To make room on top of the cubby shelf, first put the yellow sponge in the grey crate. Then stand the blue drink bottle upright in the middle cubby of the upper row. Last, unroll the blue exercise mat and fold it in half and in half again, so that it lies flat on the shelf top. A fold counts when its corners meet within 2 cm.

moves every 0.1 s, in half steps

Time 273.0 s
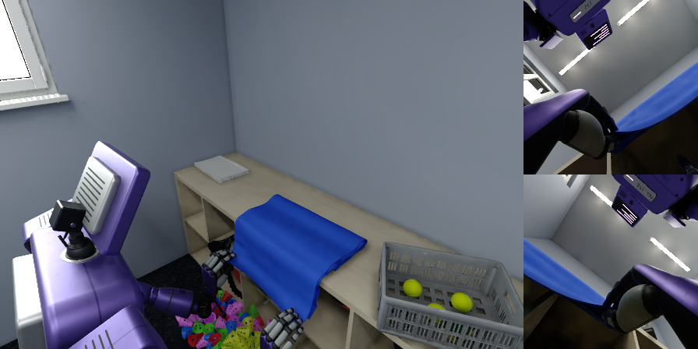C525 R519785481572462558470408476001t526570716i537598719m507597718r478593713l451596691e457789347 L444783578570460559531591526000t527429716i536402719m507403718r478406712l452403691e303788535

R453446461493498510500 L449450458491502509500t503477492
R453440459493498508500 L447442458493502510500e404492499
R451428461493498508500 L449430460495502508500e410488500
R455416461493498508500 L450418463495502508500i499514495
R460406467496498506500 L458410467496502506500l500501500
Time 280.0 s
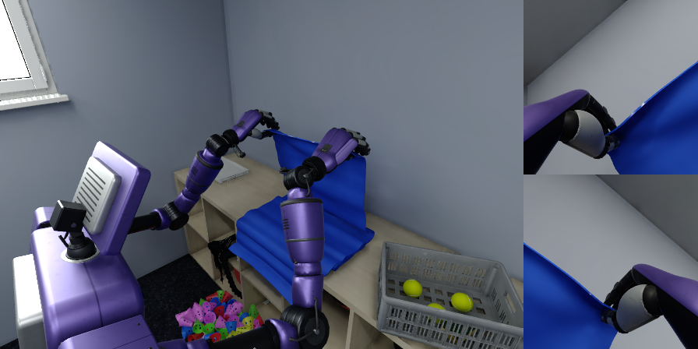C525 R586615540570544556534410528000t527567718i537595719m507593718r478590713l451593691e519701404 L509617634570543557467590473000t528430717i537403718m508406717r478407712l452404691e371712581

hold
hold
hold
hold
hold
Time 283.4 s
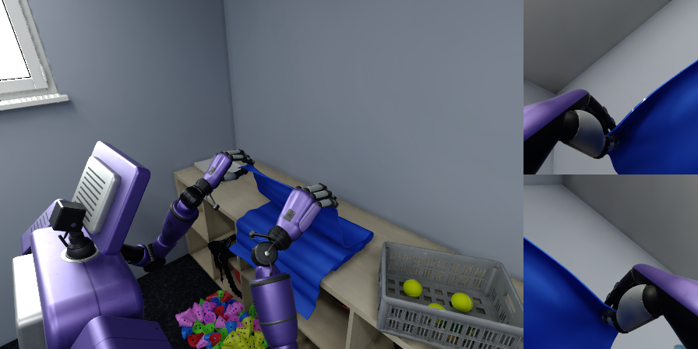C525 R551655508575524562519403515000t526568718i536595720m507594719r478590713l451593691e504753368 L473656602575522562483597485000t528430717i537403719m508406718r478407712l452404691e336767560

R443578454504500494500 L445578454506500494500l500501500e418572440
R449578454505502492500 L451578455504500494500e414560442
R447576456505502492500 L449578454504498494500e405546455
R445578456505502492500e429558429 L447578454506498494500e394534469
R445584456504502494500e427552425 L447582454506500494500e389524474
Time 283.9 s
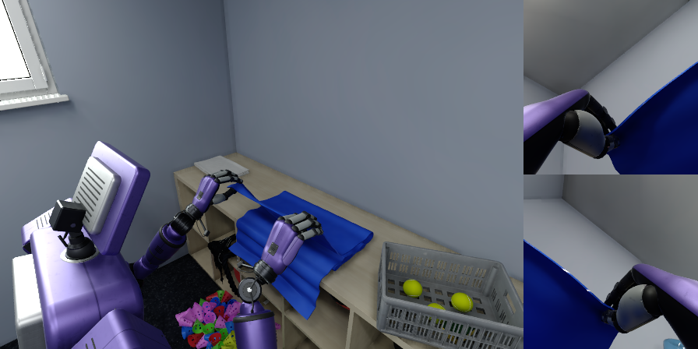C525 R536676495577513563510401509000t526568718i536595720m507594719r478590713l451593691e485774348 L458677590576512563491599492000t528430717i537402719m508406718r478407712l451404691e309784544

R445584454505502492500e415552426 L451584455506500494500e389514478
R447584456504500494500e410546432 L451584457504500496500e402516463
R453584461502500498500e418536436 L455584459502500498500e420522438
R458586467e434524445 L460582465498500502500e440526412
R464584471496502506500e445514450 L466582472496500506500e450520416
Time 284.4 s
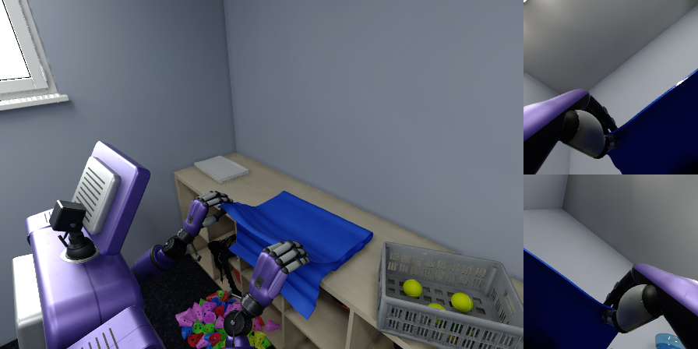C525 R523696485577506564505400504000t526569718i536596720m507594719r478590713l451593691e462785326 L447697580577504563497600497000t528430717i537402719m507405718r478407712l452405691e282791525

R470582474493502510500e455510457 L470580474493500510500
R473580478491502511500e463506461 L473580478491500511500
R475582480489502511500e466502464 L475580480489500511500
R475580480489500511500e468502466 L475580480491498511500
R477572482491500509500e472502472 L477572482491498509500
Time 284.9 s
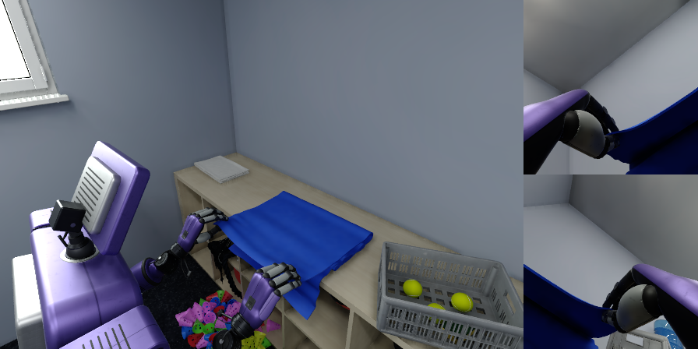C525 R515721478576517563513401511000t526568718i536596720m507594719r478590713l451593691e449786312 L438721573576515563488599491000t528430717i537402719m507405718r478407712l452405691e266791512

R481558485493502510500e479500481 L481560485493500510500
R487540487493502508500e487500491 L487542489493500508500
R491528491e492502495 L491528491
R494516496 L494516496498500504500
R496504498498500502500
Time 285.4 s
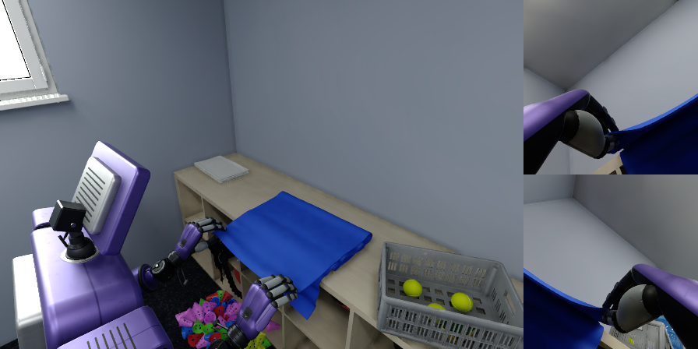C525 R512732475576522562517402514000t526568718i536596720m507594719r478590713l451593691e445786307 L435732570576521562484598487000t528430717i537403719m507405718r478407712l452405691e259790507

L496498498
hold
hold
hold
R502508500500500502500 L502508502498500502500
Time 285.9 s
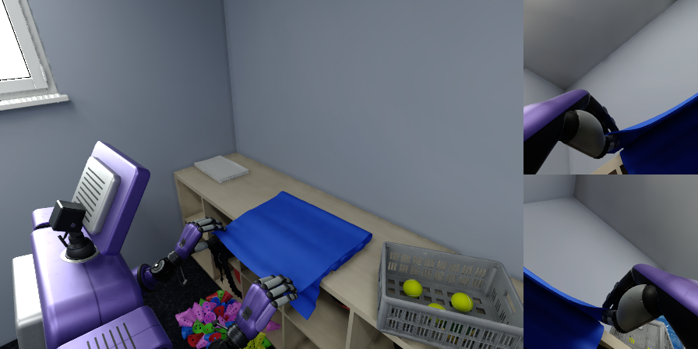C525 R512733475575523561518403515000t526568718i536596720m507594719r478590713l451593691e445786307 L435732570575521562483598487000t528430717i537403719m507405718r478407712l452405691e259790507

R506520504498500504500 L506522504496500504500
R511540511496500506500 L511540509496500506500
R517554515493500508500 L515552513493500508500
R521562517491500509500e511502517 L521560517491500509500
R525564518491500509500e515502519 L523560518493500510500
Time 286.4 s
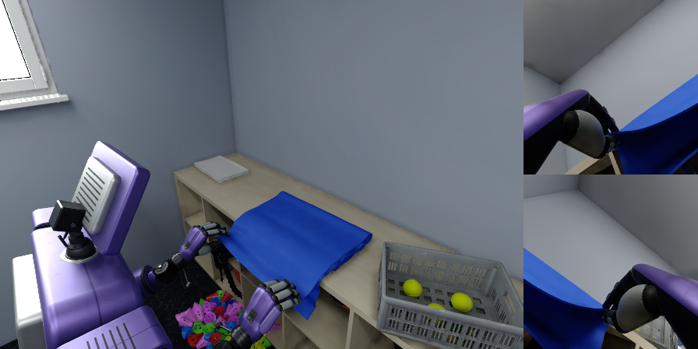C525 R516745479574531560524405520000t526568718i536595720m507593718r478590713l451593691e444786308 L439745574574530561477596481000t528430717i537403719m507405718r478407712l452405691e261791507

R527554518491500509500e516504523 L523552520493500512500
R529546522491500511500e520504529 L525544522491500511500
R530536524491500511500e526502534 L529534522491500511500
R530532524491500509500e528500534 L529530522493500510500
R529528522493500510500e530500534 L527530522493500510500
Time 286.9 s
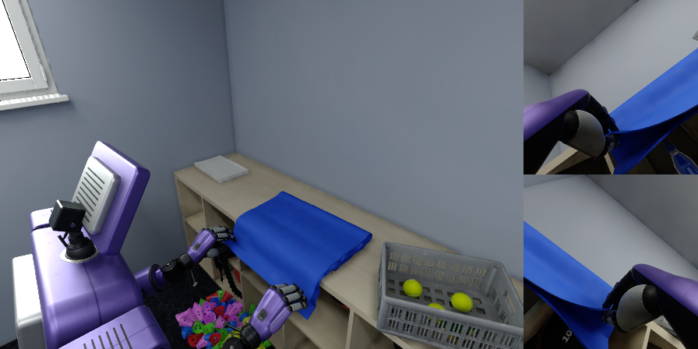C525 R524759485570542557532409527000t526568718i536595719m507593718r478590713l451593691e448787314 L447758580571540558469592475000t528430717i537403719m507405718r478407712l452405691e267791513

R527526520493500508500 L525526522493500508500
R519520515494500506500 L517520515493500508500
R511512509 L512512507
R504504502498500502500 L504504502
R502500500500500502500 L500502500500500502500
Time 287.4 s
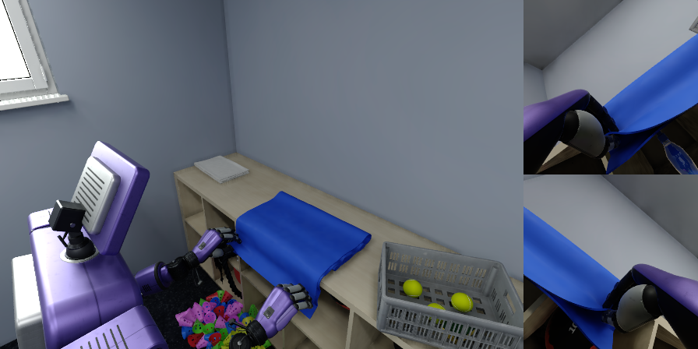C525 R528764489569547555536412530000t526568718i536595719m507593718r478590713l451593691e452787318 L452763584569546557465589471000t528430717i537403719m507405718r478407712l452405691e271791519

R500498498 L498498500
R498498498
hold
hold
hold
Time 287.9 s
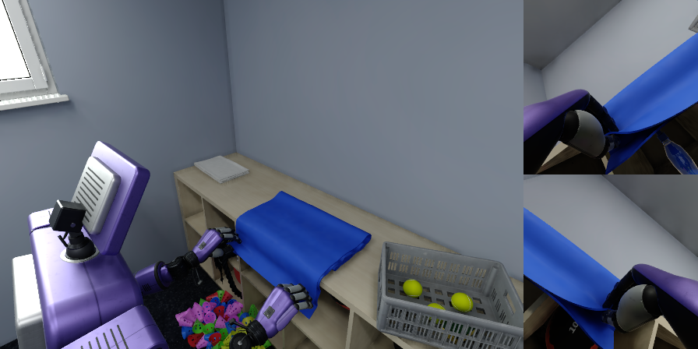C525 R528764489568547556536412530000t526568718i536595719m507593718r478590713l451593691e452787318 L452763584568546557464589471000t528430717i537403719m507405718r478407712l452405691e271791519

hold
hold
hold
hold
hold
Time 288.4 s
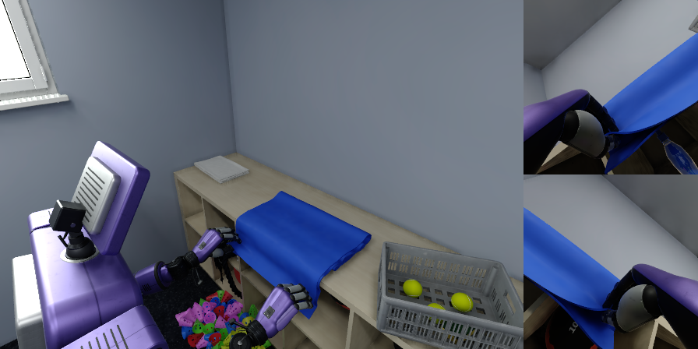C525 R529764489568547556536412530000t526568718i536595719m507593718r478590713l451593691e452787318 L451763584568546557464589471000t528430717i537403719m507405718r478407712l452405691e271791519

hold
hold
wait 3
Rt503528490i500486495m500495498 Lt502476491i499513496m500505498l500499500
Rt502517494i500492497m500499499r500505500l500505500 Lt500486495i499507498m500501499r500497501l500496500
Rt500502498i500502499m500506500r500510500l500510500 Lt499500499i499499500m500496501r500492501l500492500
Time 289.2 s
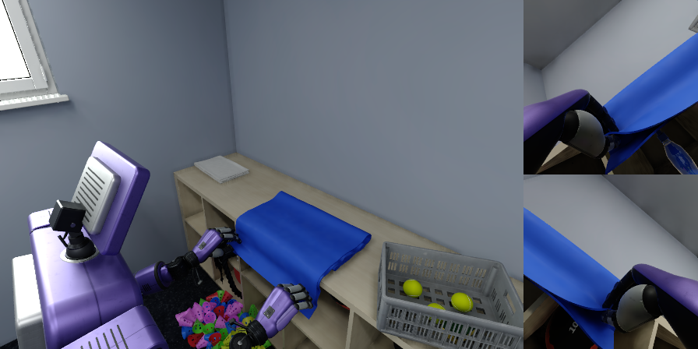C525 R529764489568547556536412530000t527568718i537595719m507593718r478591713l452594691e452787318 L451763584568546557464589471001t527431717i537403719m507404718r478407712l452403691e271791519

Rt499495500i500506500m500508501r500512500 Lt499507500i500495500m500494501r500491500l500491500
Rt499494500i500506500m500508501l500508500 Lt499507501i500495501m500494502
Rt500493501i500506501m500505501 Lt499508501i500495501m500496501r500497500l500497500
Ri500503500m500501500 Lt500502500i500499500m500499500
Rt501500500i500500501
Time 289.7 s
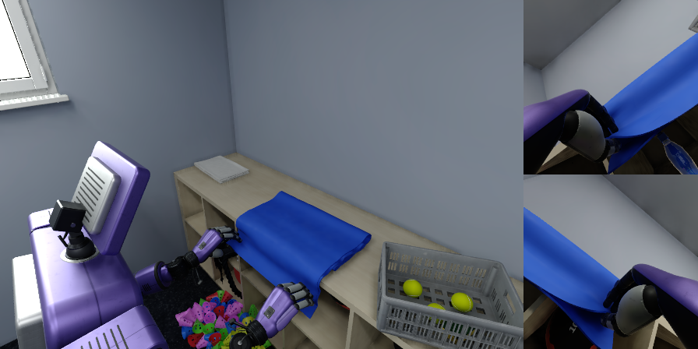C525 R529764489568547556537412530016t526560718i537603720m507603719r478603713l452606691e452787318 L451763584568546557464589471016t526439718i537397719m507398719r478398713l452394691e271791519

R498500498t500499500i500501500m500501500r500502500l500502500 L498500498t500501500i500499500m500498500r500498500l500498500
R496504498502500498500 L496504498502500496500
R496508496504500496500t500496500i500504499m500505500r500505500l500505500 L496508496t500505500i500495500m500495500r500495500l500495500
R494510496502500496500 L496510496502500496500i500496500e507506486
R496508498502500496500t500495500i500505500m500506500r500506500l500506500 L496508496502500496500t500506500i500494500m500494500r500494500l500494500e507504490
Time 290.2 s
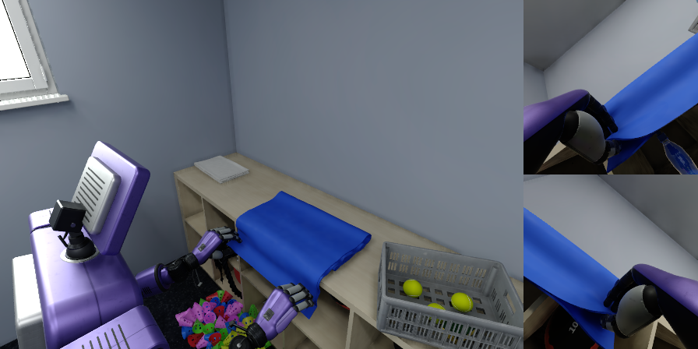C525 R528766488569545556535411529023t526557718i537606719m507606719r478607713l452611691e449787317 L451764583569544557466590472023t526443717i537394719m507394719r478393713l452389691e270792516

R496508498t500496500i500505500l500505500 L494508496502500498500i500496500m500495500r500495500l500495500e509504489
R496508498502500498500t500494500i500506500m500505500r500505500l500506500 L496508498502500498500t500506500i500494500m500494500r500494500l500494500
R496506498502500498500t500495500i500505500m500505500r500505500 L498506498i500495500m500494500r500495500
R496508498t500495500i500505500m500505500r500505500l500505500 L496508498502500498500t500505500i500494500m500493500r500495500l500495500
R496508498502500498500t500495499i500505500m500505500r500505500l500505500 L496506496t500504500i500495500r500495500l500495500
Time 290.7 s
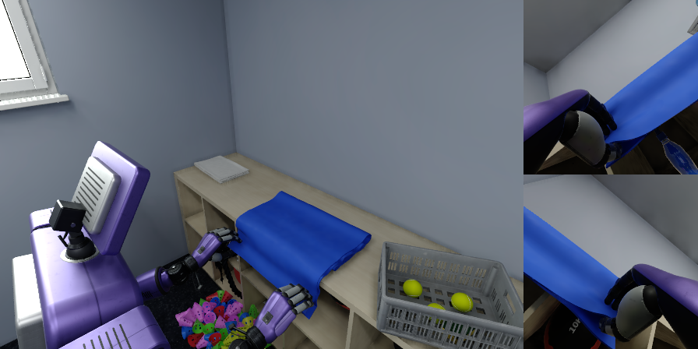C525 R527768488570542557533409527038t526550718i537614719m507614719r478615713l452618691e447788316 L450767583570541558468591474039t526450717i537386719m507385719r478385713l452382691e269792511

R496508496502500496500t500495500i500505500m500505500r500505500l500505500 L496510498502500496500t500506500i500494500m500494500r500494500l500494500e511504491
R498512496507500492500t500495500i500505500m500505500r500505500l500505500 L496512500507498490500t501505500r500495500l500495500e513504491
R500516498509500489500t500494500i500506500m500506500r500506500l500506500 L498518500509500489500t501506500i500495500m500495500r500495500l500494500e510504501
R500520500511500487500t500494500i500505500m500506500r500505500l500505500 L500518498509500487500t500505500i500495500m500496500r500496500l500495500e511500517
R500518502511500487500t501495500i500505500m500505500r500505500l500505500 L502518500509500487500t500506500i500494500m500495500r500494500l500494500e512496533
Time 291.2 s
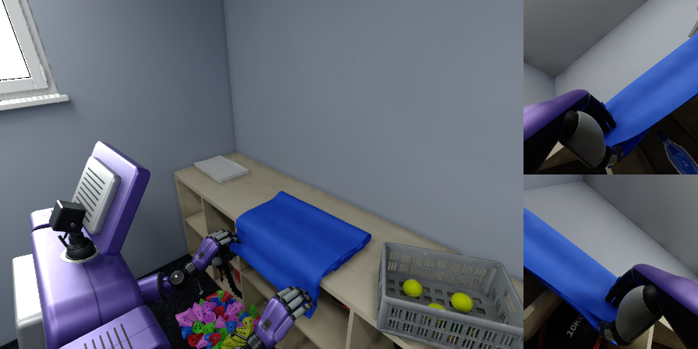C525 R527771488573532560525405520056t526541717i537623719m507623719r478624713l452627691e445788315 L450770583573531561477595480055t526458717i537377719m507377719r478376713l452372691e268792510

R500516502509500489500t501495500i500505500m500505500r500505500l500505500 L502518502511500489500t500505500i500495500m500495500r500495500e515494543
R502518502507500488500t500494500i500506500m500505500r500506500l500506500 L504520504509500491500t500506500i500495500m500494500r500494500l500495500e517494545
R504518502509500489500t500494500i500505500m500505500r500505500l500505500 L504518504509502491500t500506500i500495500m500495500r500495500l500495500e521494544
R504516502509500489500t500494500i500505500m500505500r500505500l500505500e514502527 L504514504509502491500t500506500i500495500m500495500r500495500l500494500e523494540
R504516504509500491500t500495500i500505500m500505500r500505500l500505500e514502529 L504516504509500491500t500505500i500495500m500495500r500496500l500495500
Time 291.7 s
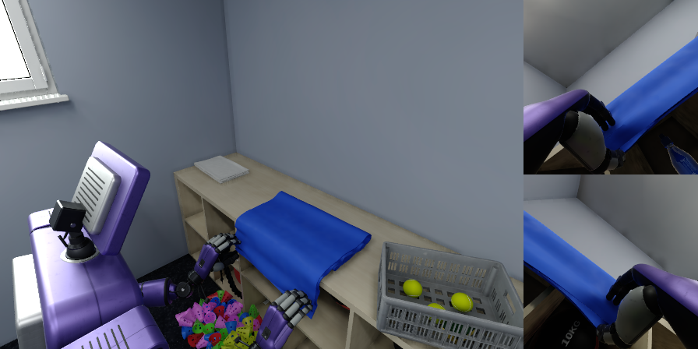C525 R528775488577515562512401510072t526533718i537631719m507631719r478632713l452635691e450788318 L451774583576514563489599491073t526467717i537369719m507369719r478367713l452364691e270790521

R504516504509500491500t500495500i500505500m500505500r500505500l500505500e518500531 L504516504509500491500t500506500i500495500m500495500r500495500l500495500
R506516504507500488500t500495500i500505500m500506500r500505500l500505500 L506516504509500491500t500506500i500495500m500495500r500495500l500495500
R508516505509500487500m500504500 L506514506511500489500
R512512507513500483500 L509512511515500483500
R513512509517500479500 L513512513517502479500
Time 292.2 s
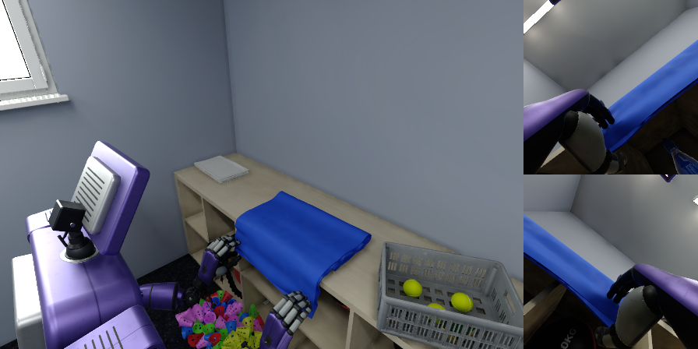C525 R529778489577496563497400498085t526527717i537637719m507638719r478638713l452642691e455787327 L452777584577495564504600503086t526474717i537362719m507362719r478361713l452358691e279789529

R515508513518502477500 L515510513520502477500
R517506513518502477500 L515506513520500477500
R517504515518500477500 L517504513517498479500
R517504513518502477500 L519504515515498479500e613490520
R517502513517502479500 L519502517515498479500e621482522
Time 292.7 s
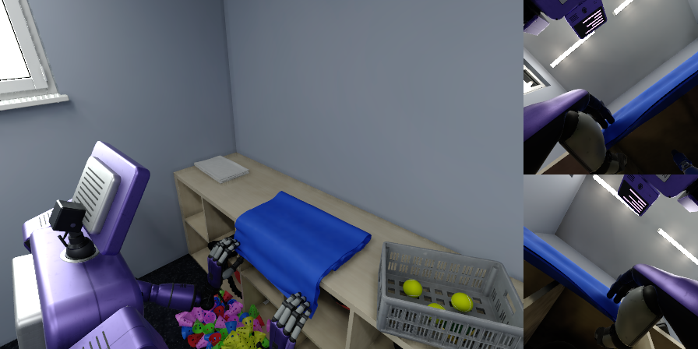C525 R532779492572463559471407477085t526526718i537638719m507638719r478638713l452642691e463787352 L455778586572462559530593523086t526475717i537362719m507362719r478361713l452357691e306788536

R517500515515502481500 L517500517515498481500e625476515
R517498513513502485500 L515496513515498483500e620472510
R513496513513504487500e516468617 L515494511511498485500e618466506
R509494509509504493500e512472589 L511492509507498492500e588474500
Le540488495
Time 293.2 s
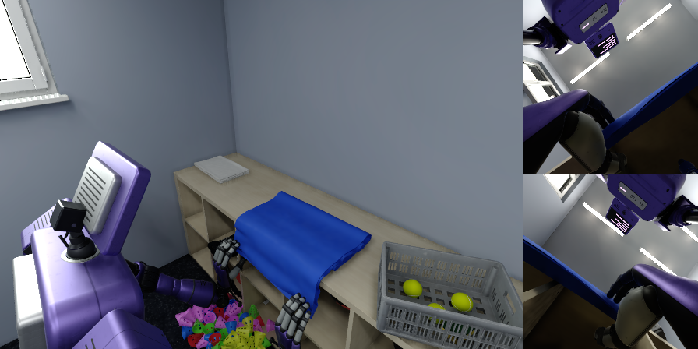C525 R534779494562441552455419463085t526526718i537638719m507638719r478638713l452642691e468780382 L458778588563440550547580537086t526475717i537362719m507362719r478361713l452357691e336780539

L500492502496496504500
hold
R498500498
hold
hold
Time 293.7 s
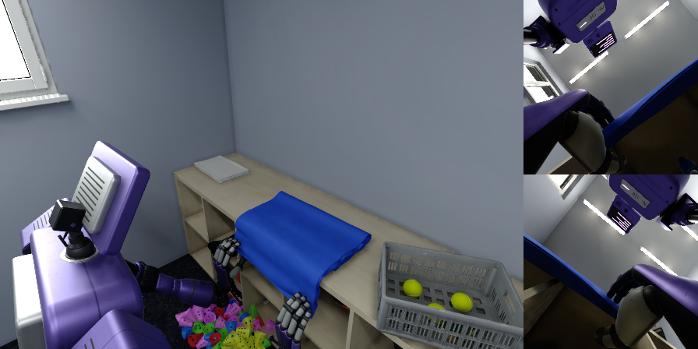C525 R535778494564443552456418464085t526526718i537638719m507638719r478638713l452642691e467780380 L458777589563442552545582537086t526475717i537362719m507362719r478361713l452357691e334781539

hold
hold
hold
hold
hold
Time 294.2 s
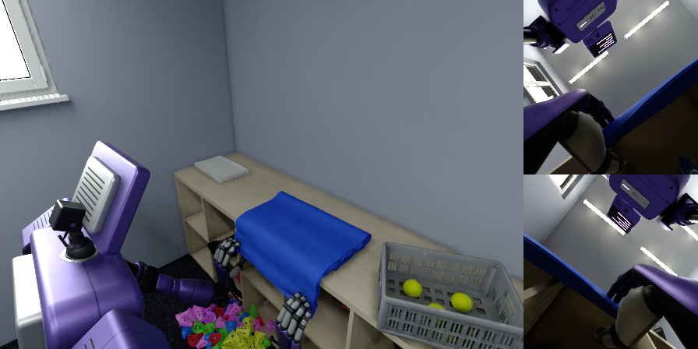C525 R535778494564443552456418464085t526526718i537638719m507638719r478638713l452642691e467780380 L458777589563442552545582537086t526475717i537362719m507362719r478361713l452357691e334781539

hold
R496494496498500502500t500502500r500496500l500496500 L496492498498500502500t500498500r500504500l500505500
R494490494496500504500t500506500i500498500m500499500r500495500l500495500 L494490498498500504500t501493500i500502500m500501500r500505500l500506500e493500510
R492488493496500504500t500504500i500497500m500497500r500497500l500498500 L492490495496500504500t500495500i500503500m500503500r500503500l500502500e487500511
R494492494496498504500t500504500i500495500m500495500r500495500l500495500 L494492496498502506500t500495500i500505500m500505500r500505500l500504500e488500505
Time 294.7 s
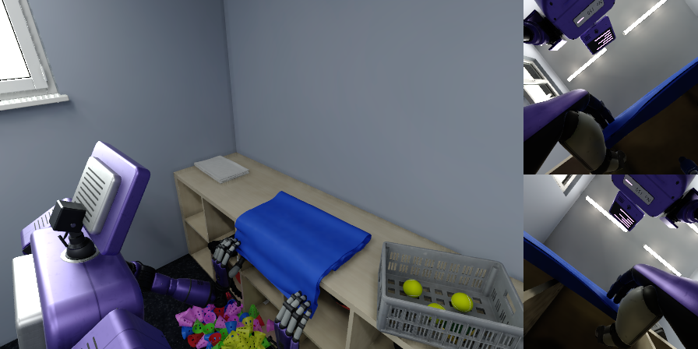C525 R534777494566447553459415467079t526531718i537635719m507636719r478634713l452638691e467782373 L458776589564446554542584534079t526469717i537364719m507364719r478365713l452362691e328782542

R493492491498498504500t500504500i500495500m500495500 L492492495498502504500t500497500i500505500m500505500l500504500e492502501
R494490494498500504500i500495500m500495500r500495500l500495500 L492492495498500504500t500497500i500505500m500505500r500505500e494502502
R494492496496500504500t500503500i500496500m500495500r500496500l500496500 L494494496498500504500t500497500i500505500m500504500r500504500l500505500e494502500
R494490494498498502500t500503500i500496500m500495500r500495500l500495500 L494490496498502504500t500497500i500504500m500504500r500506500l500505500e496500500
R492490493498498502500t500504500i500496500m500495500r500495500l500495500 L494490496498502504500t500497500i500504500m500504500l500505500e496500500
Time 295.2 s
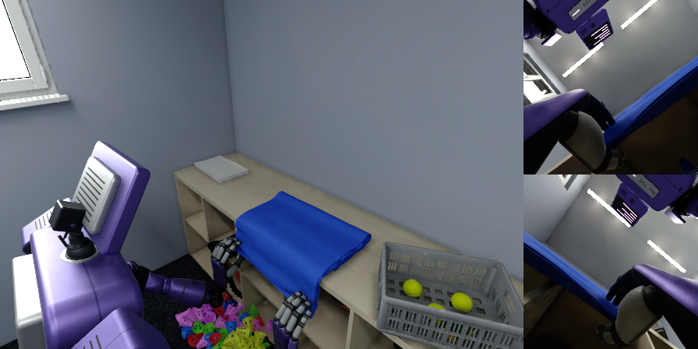C525 R533776493569453555464412470066t526536718i537628719m507628719r478626713l452630691e467784363 L457775588567452556538588530067t526465717i537372719m507371719r478374713l452370691e319783543

R492492493496500502500t500504500i500496500m500495500r500495500l500495500 L494492498498500504500t500493500i500504500m500508500r500506500l500505500
R494492494496500502500t500504500i500496500m500495500r500496500l500496500 L494492496500500504500t500496500i500504500m500504500l500505500
R494488496498498502500t500507500i500492500m500495500r500495500l500495500 L494490494498502504500t500493500i500504500m500504500r500506500l500505500
R494490496498498504500t500504500i500496500m500495500r500495500l500495500 L494490496498502504500t500497500i500504500m500504500l500505500
R494490494498500504500t500504500i500496500m500495500r500497500 L496490498498500502500t500496500i500504500
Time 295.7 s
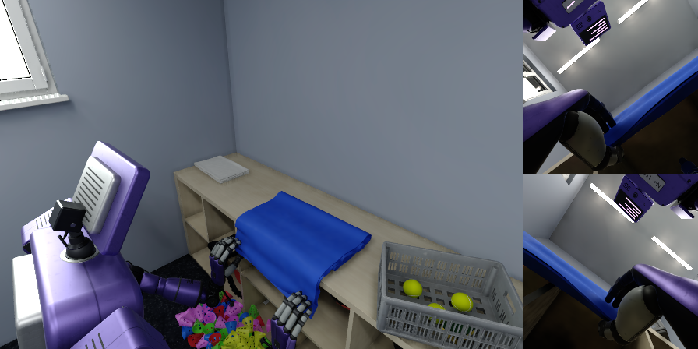C525 R532774492571459557468409474051t527543718i537620719m507620719r478618713l452622691e467784355 L456773587570457558533590527052t527457718i537378719m507379719r478382713l451378691e311783544

Rt500504500i500497500 Lt500496500i500504500m500504500
Rt500509498i500496499r500497500l500497500 L496498498t499500500i500499500m500499500r500501500
Rt501519496i500490498m500496499r500496500l500496500 L496498498502500500500t500490498i500505499m500503499r500503500l500503500
Rt501520495i499489497m500495498r500496500l500496500 Lt501481496i500510498m500505499r500503500
Rt501511498i499493499m500496499r500497500l500497500 Lt502479495i500512498m500507499
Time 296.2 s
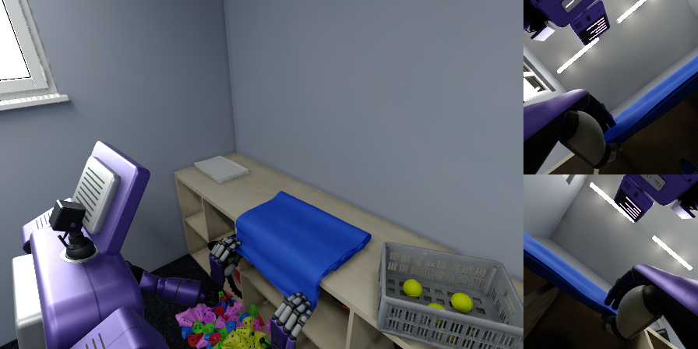C525 R532774492571458557468409474022t527563714i536609717m507614718r478614713l452617691e467784354 L456773587570457558533590527031t527443715i537386718m507385718r478385713l451381691e309783545

Rt500500501r500497500l500497500 Lt501487497r500503500l500503500
Rt499494502i500502501r500497500l500497500 Lt500498500m500503500r500504500l500504500
Rt499494502i501501501m500499501r500497500l500497500 Lt499504502i500502500r500504500l500504500
Rt500495501i501501501r500497500l500497500 Lt499506502r500503500l500503500
Rt500496501i500501501 Lt499505502i500500501m500501501r500503500l500503500
